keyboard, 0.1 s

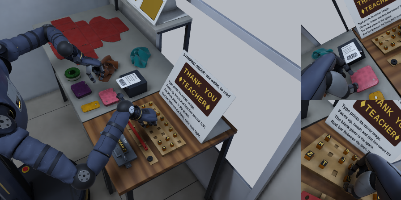R -13 1027 798, 3 100 2, 87 -4 50, 10, tips 15 30 124, 15 65 126, 7 44 74, -10 41 66, -21 40 59. L -264 919 1000, 12 97 -21, -87 0 -50, 11, tips 15 -28 124, 15 -65 125, 6 -44 74, -10 -40 66, -22 -39 59. Camera 1061, 0 73 68, 100 0 0

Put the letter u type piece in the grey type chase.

R> x6
